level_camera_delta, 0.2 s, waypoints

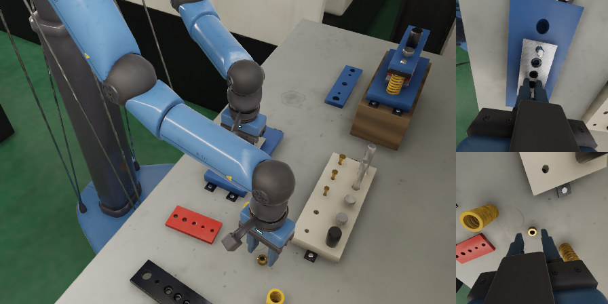R 75 748 426, 0 100 0, 78 0 -63, 38. L 39 738 696, 0 100 0, 87 0 -49, 13. Base. Camera 789, 0 73 69, 100 0 0

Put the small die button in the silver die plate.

R500499500500500500500 L500500500500500500494 B500500500
